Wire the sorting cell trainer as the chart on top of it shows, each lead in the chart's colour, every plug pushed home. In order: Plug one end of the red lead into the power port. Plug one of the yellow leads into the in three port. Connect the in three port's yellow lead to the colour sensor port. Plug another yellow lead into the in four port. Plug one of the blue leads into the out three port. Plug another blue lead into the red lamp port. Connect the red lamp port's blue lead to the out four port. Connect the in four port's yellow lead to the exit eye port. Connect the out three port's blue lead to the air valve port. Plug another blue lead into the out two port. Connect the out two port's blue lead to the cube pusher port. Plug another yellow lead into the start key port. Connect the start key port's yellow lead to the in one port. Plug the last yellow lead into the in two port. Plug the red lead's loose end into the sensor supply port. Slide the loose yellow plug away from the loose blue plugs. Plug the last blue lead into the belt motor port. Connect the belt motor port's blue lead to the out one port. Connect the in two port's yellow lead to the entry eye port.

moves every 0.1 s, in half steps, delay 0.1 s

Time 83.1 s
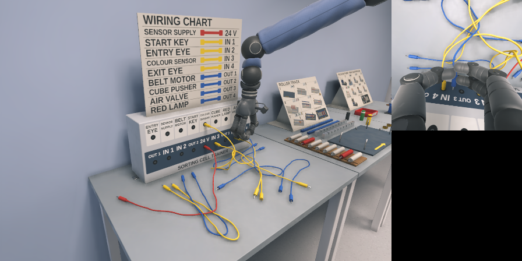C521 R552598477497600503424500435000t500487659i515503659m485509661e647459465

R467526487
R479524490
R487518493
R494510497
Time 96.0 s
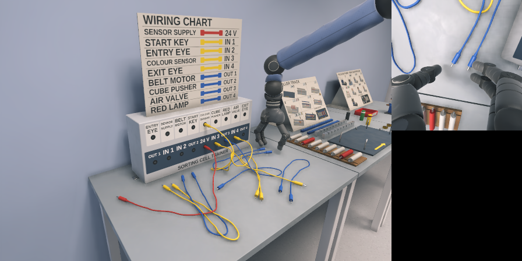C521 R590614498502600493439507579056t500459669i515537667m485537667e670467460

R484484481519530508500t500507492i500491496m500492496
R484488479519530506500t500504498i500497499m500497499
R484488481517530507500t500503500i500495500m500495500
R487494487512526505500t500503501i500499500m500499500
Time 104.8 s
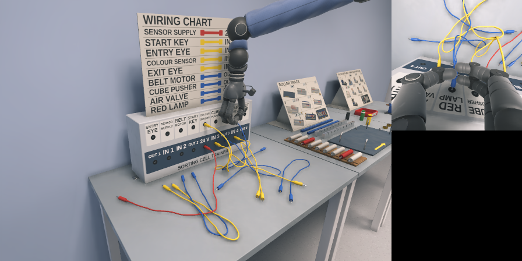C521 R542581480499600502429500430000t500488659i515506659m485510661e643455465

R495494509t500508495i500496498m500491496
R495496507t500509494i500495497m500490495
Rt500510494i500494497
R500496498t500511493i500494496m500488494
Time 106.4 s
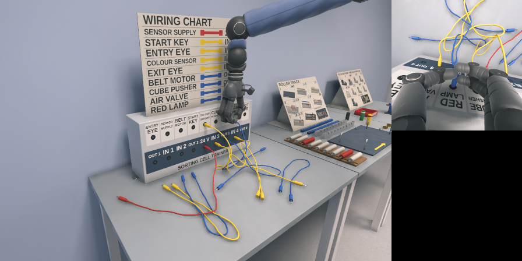C521 R541580481499600502429500430000t500490659i515504659m485511661e642455465

R489496511
hold
hold
R491494507t500516488i500490493m500483490
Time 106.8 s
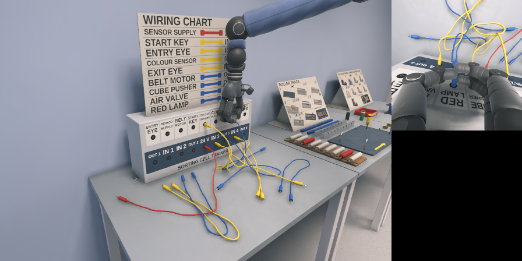C521 R540580482498600502429500430000t500490659i515504659m485511661e641455465

R492494505t500507494i500499497m500492494
R494494503t500495499i500509500m500503498
R496494500t500491500i500513501m500507498
R498490498t500491501i500513502m500508500
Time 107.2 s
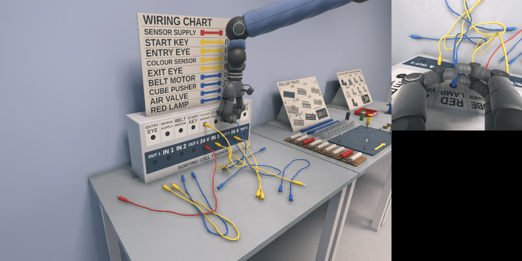C521 R540580482498600502429500430002t500487658i515511659m485512659e642455465

R498486498t500492501i500508502
R503478492500504500500i500502500m500502500
R511470485500508500500t500499500
R524464482498520500500t500501500i500499500m500499500
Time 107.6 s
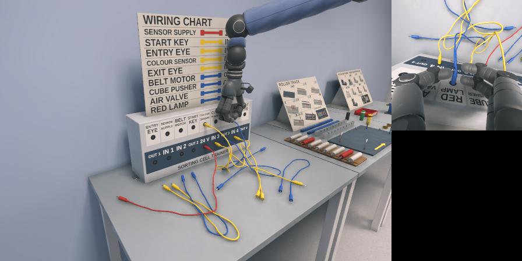C521 R541577481498600502427500432016t500479659i515518660m485518660e644454465

R536468481498532500500t500497500i500504500m500504500
R555484487498544502500t500492499i500509500m500509500
R566500496496554502500t500492500e567508490
R573522509496558502500t500495500e567510488
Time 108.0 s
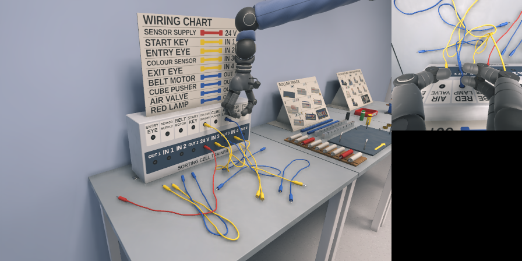C521 R551574479497600501410498457028t500474658i515524660m485524660e656454464

R574538519498560502500e565516486
R574550523498560504500e565524484
R572556524498560504500e559520485
R572560524498560504500
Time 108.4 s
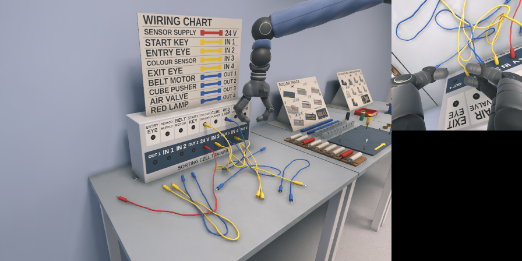C521 R566584484495600501400495499032t500472659i515526660m485527660e669457461

R568560522501560506500
R566558522503560506500
R562558524502560504500
R547558530502558504500
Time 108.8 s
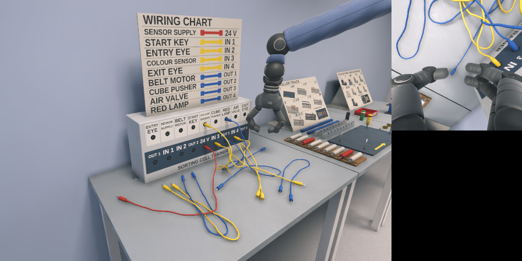C521 R580597490493600504410492542032t500472659i515526660m485527660e679462458

R529558532503556506500
R511552529502548504500
R498544524502538504500e476518506
R491530517502524502500
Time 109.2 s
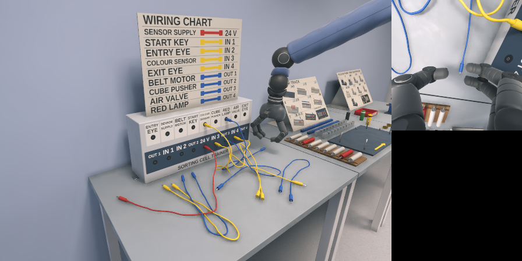C521 R584609497493600507430490571032t500472659i515526660m485527660e677466458

R495514509502512502500
R498504500502506500500
R500500498
hold
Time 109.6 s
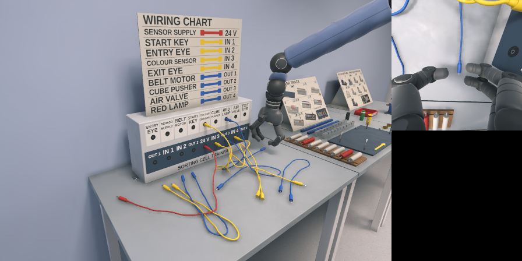C521 R583612498493599508435490575032t500472659i515526660m485527660e675467458

hold
hold
R496504498502498502500t500506500i500495500m500495500e486496503
R490514499e480504504
R484524499502498504500t500506500
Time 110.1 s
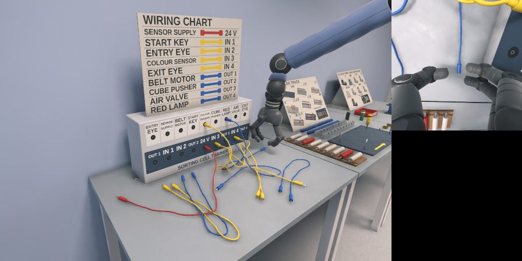C521 R582613498492599509435489575028t500474659i515525660m485525660e673466459

R482534498504498504500i500495500m500495500
R484528501504498504500t500502500i500495500m500495500
R490526499502498502500t500502500
R498520498t500499499i500499500m500500501
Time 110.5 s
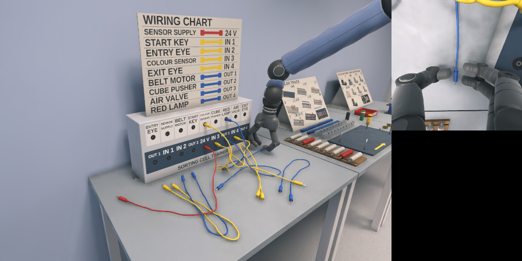C521 R579620499491599510434486574018t500479659i515519660m485519660e670470459

R500516496t500501499i500499500m500499500
R500510498t500504498i500497499m500497499
R500506498t500506498i500495498m500495498
Rt500505498
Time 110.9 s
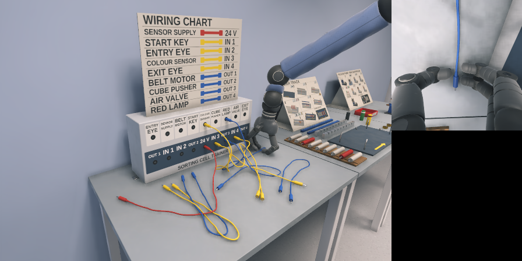C521 R578623499490599510434486574013t500481657i515517659m485517660e669472459

Rt500499502i500502501m500502501
Rt500500503i500498502m500498502
R500498498t500502503i500497502m500497502
Rt500503502
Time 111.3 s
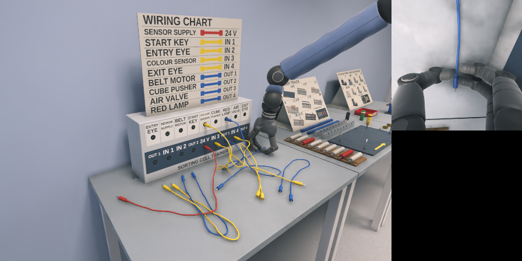C521 R578624499490599510434486573008t500485657i515515660m485515660e669472459

Rt500503502i500495500m500494500
Rt500498501i500495500m500500499
Ri500494500m500500499
Ri500494499
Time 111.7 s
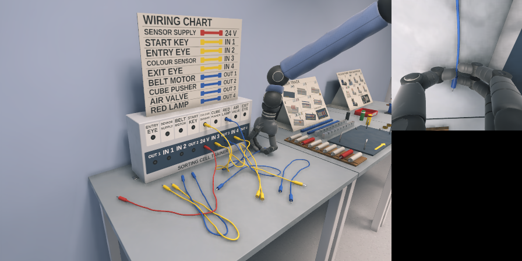C521 R578624499490599510434486573002t500487658i515510661m485512661e669472459

Ri500494499
Rt500501501i500498499m500497499
Rt500502500i500499498m500496498
Ri500499498
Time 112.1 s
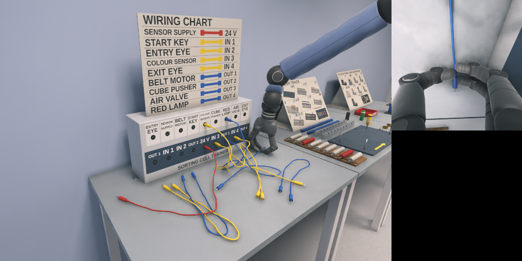C521 R578624499490599510434486573000t500486657i515506661m485512660e669472459

Rt500502500
Rm500497499
hold
hold
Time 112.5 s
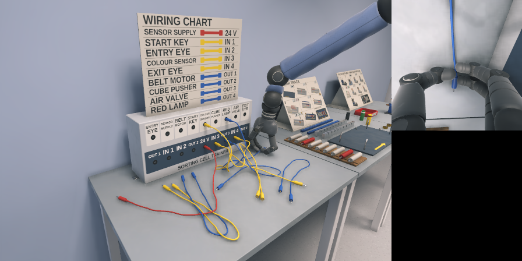C521 R578624499490599510434486573000t500487657i515506660m485512660e669472459

hold
R502494498
R502490498
R502480496502496500500
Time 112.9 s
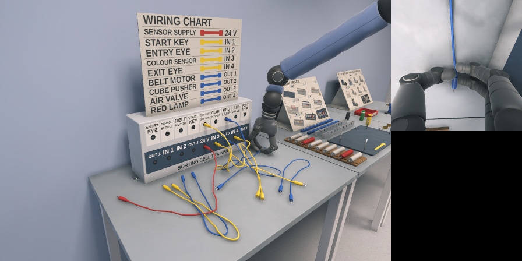C521 R579623499490599510434486573000t500487658i515506660m485511660e669472459

R501470494500492500500i500498499m500497499
R503462492500484498500t500503499
R505462489500472498500i500497499m500497499e506480501
R509464485498460496500t500504498
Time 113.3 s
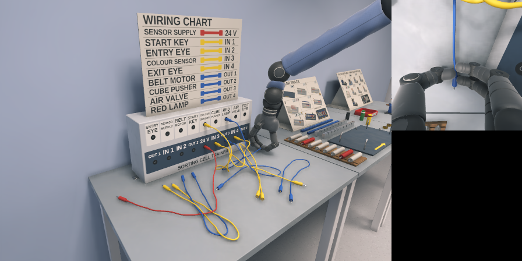C521 R579618498490599510427486567000t500487658i515506660m485511660e672468459

R510466481497450494500i500496498m500496498
R512468479499444494500t500505498m500495498
R512468481499442494500t500506497
R510468481499442494500i500496498
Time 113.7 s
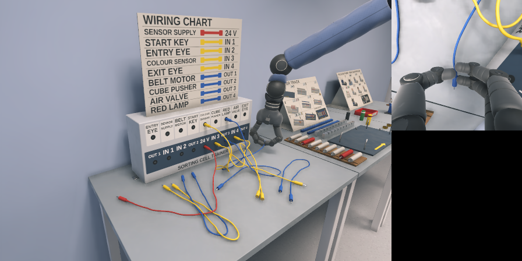C521 R581611495491599506407489536000t500487658i515505660m485511660e675464459

R509470483499442492500t500507496i500495497m500494497
R505470491501442494500m500493497e490484505
R498468498501442494500t500508496i500494497
R493466507501442494500m500492496
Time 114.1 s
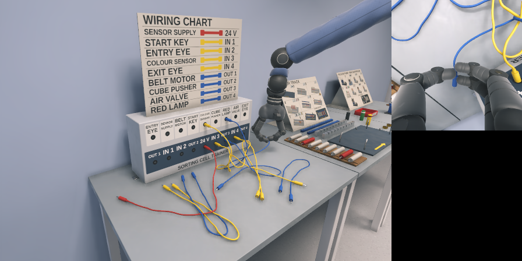C521 R583606492493600503400493495000t500487659i515505660m485511660e676461459

R489468511501442494500t500509495i500494497
R485470513504444496500i500493496m500491495
R481474508504450496500t500510494
R472480499504458496500i500492496m500490495
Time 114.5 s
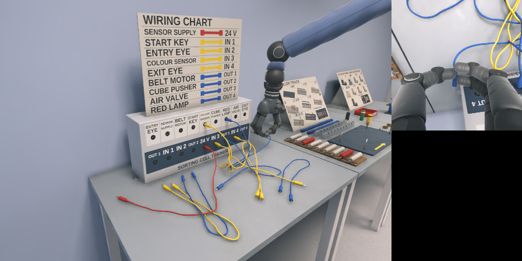C521 R580600495495600503411497455000t500487659i515504660m485511661e672459460

R463490489504470498500t500511494e459496512
R458504484502482498500
R458516482502492498500
R468524485t500511493i500492495m500489494
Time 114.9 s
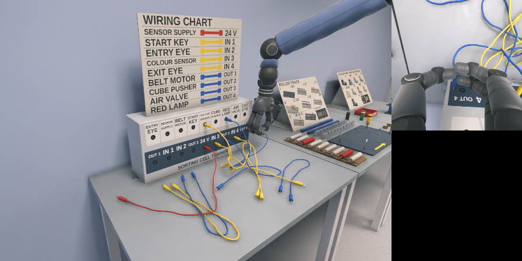C521 R572600493497600503421499438000t500488659i515504660m485511661e664459462

R477524490
R489518495500500502500
R495510494
R500502496
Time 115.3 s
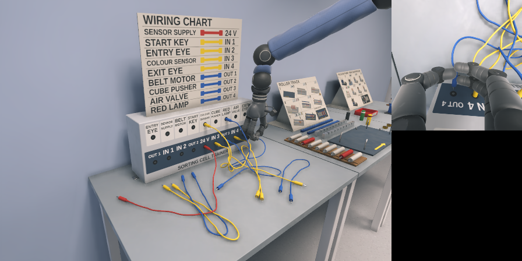C521 R568605492497600504422500438000t500488659i515503660m485511661e661461463

R498498498
R498498498
hold
hold
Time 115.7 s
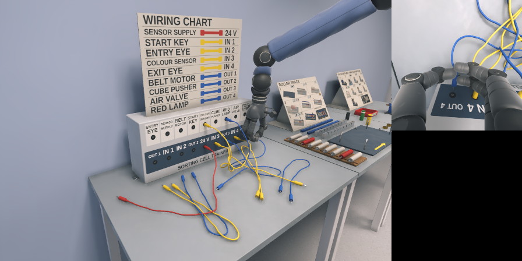C521 R568606492496600504422499438000t500488659i515503660m485511661e660461463

hold
R500494500
R498494502
R497494506502498500500
R495494507502496502500
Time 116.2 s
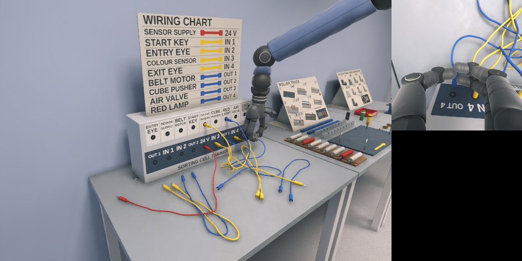C521 R568605492496600504422499438000t500488659i515503660m485511661e660461463

R495492507
R497492506502498502500
R495496507
R495500507
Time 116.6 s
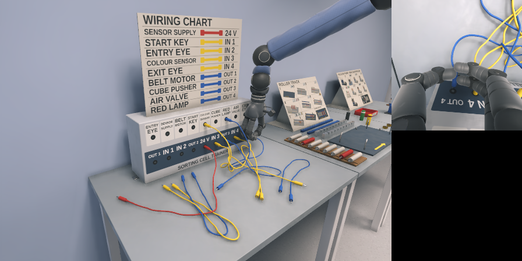C521 R567605495495600505423499436000t500488659i515503660m485511661e660461463

R494502505
R496500504
R496496504
R495494507
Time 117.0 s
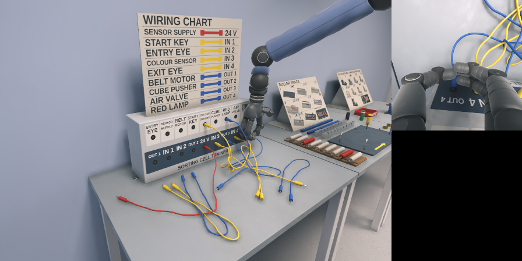C521 R566605496495600505423499436000t500488659i515503660m485510661e658461463

R495494509
R493496509502500500500
R495496507
R494496505
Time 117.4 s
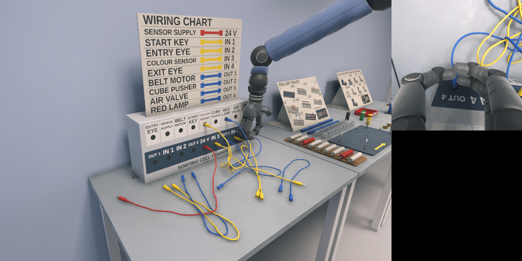C521 R565605497495600505423500436000t500488659i515503660m485511661e657462463

R500496496
hold
hold
hold
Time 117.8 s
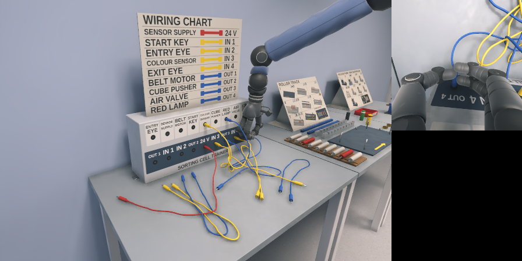C521 R565605497495600506423500436000t500488659i515503660m485510661e657462463

hold
hold
R500494498t500513491i500490494m500487493
R498494498t500518487i500487491m500484490
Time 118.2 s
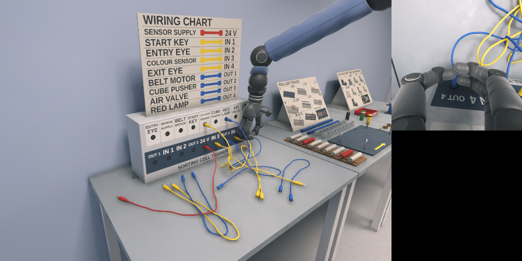C521 R565605497495600506423500436000t500488659i515503660m485511661e657462463

R494494503m500483490
R493494507i500486491
R489494509500502500500t500518487
R487494513
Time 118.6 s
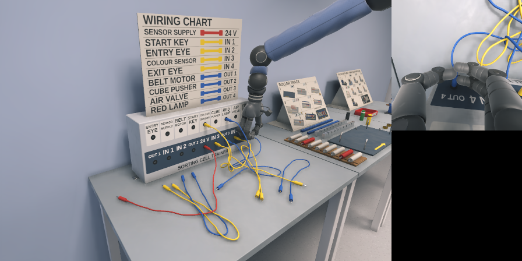C521 R565605498496600505423500436000t500488659i515503660m485511661e656462463

R487496515
R489496513
R491494511
hold
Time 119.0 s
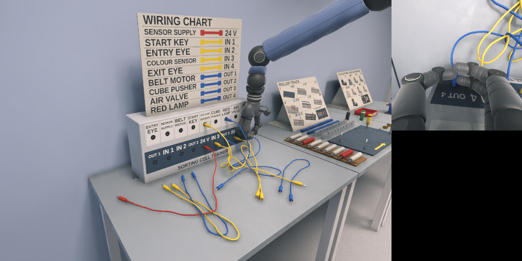C521 R564605498496600505423500436000t500488659i515503660m485511661e655462463

R491494511
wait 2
R491494509t500513491i500493494m500488493
R493494507t500502497i500505498m500498497
R494494503t500494500i500513500m500506499
R496494500t500492500i500515500m500507499
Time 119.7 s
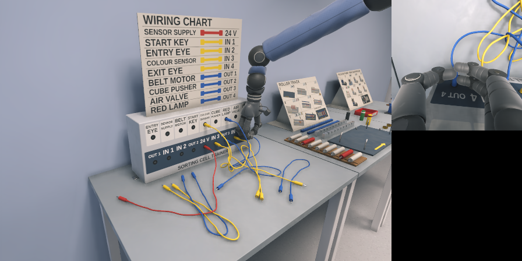C521 R564605499496600505423500436000t500488659i515505659m485511660e655462463

R498490498t500492500i500513501m500508500
R500486498t500493500i500505501m500504500
R502480498500496500500m500501501
R505476491500490500500t500495500i500503500m500503500
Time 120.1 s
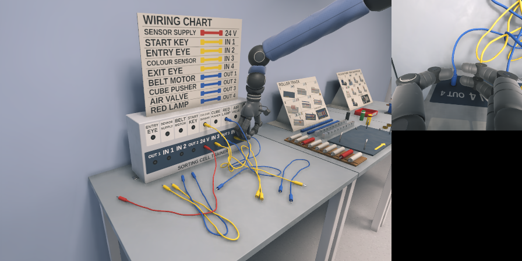C521 R563604499496600505423500436016t500480658i515518660m485518660e656461463

R511474483500480500500t500492501i500508500m500508500
R516478474500468498500t500494501
R523488468500454498500t500496500
R527498461500446498500e522490496
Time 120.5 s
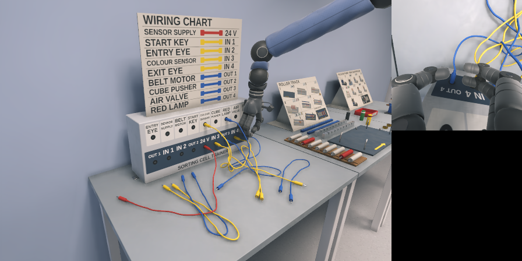C521 R566600495495600505436500423030t500473659i515525660m485525660e661459463

R528502459498442498500i500501500
R526500459498440500500
R528502457498440500500
R528502457500440498500
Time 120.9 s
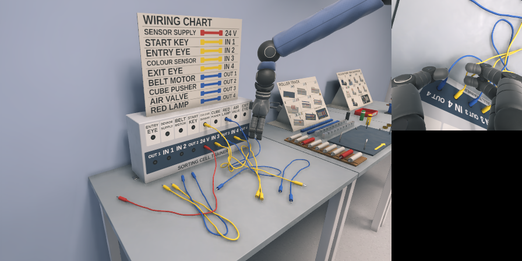C521 R572601487494600502473500404032t500472658i515526660m485526660e667457461

R528502457500440498500
R528502457500440498500e514494497
R528502459500440498500e514492497
R528500457500440498500e514492497
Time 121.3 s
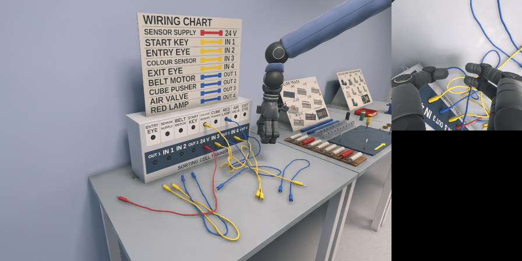C521 R578602479495600500518501402032t500472658i515526660m485526660e672456460

R528502457500440498500e520500494
R526500459500440500500e518498494
R526502457498440498500e516500495
R524502456500440498500e510498497
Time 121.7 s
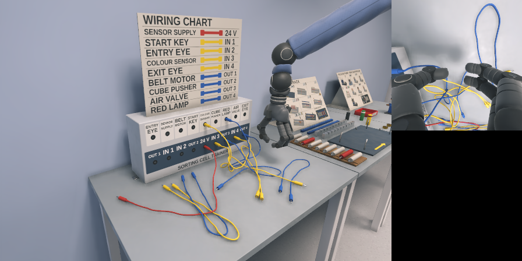C521 R584603471497600498558501419032t500472658i515526660m485526660e676455459

R520504452500440498500
R514502453500440500500
R510500453500440500500e510512495
R509502449502440500500e508518495
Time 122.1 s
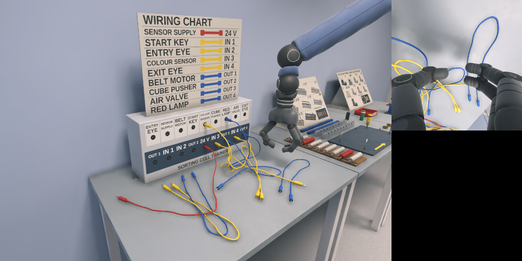C521 R587604461498600497587500451032t500472658i515526660m485526660e678456458

R509502449502440498500
R505502449500440500500
R505500449500442500500
R507504449502442500500
